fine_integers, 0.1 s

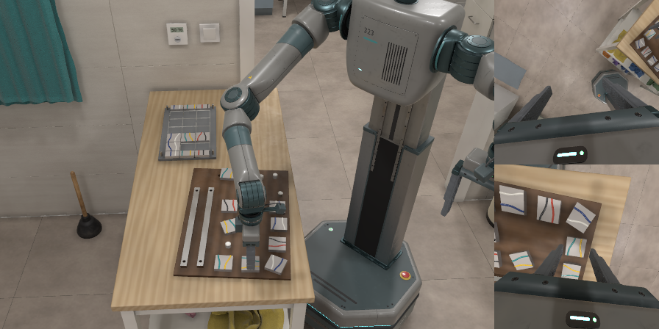R 672 -35 60, 0 0 -100, 74 67 -1, 66. L 539 489 476, 0 0 -100, 0 -100 0, 128. Base. Camera 1397 626 1262, -56 -52 -65, -68 73 0
67223,-3548,6026,-12690,-28717,83,6628,53890,48885,47625,31395,7,-39,12800,0,0,0

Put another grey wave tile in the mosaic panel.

67192,-3747,6016,-12687,-28719,76,6628,53899,48882,47629,31405,4,-52,12800,1,-7,-3
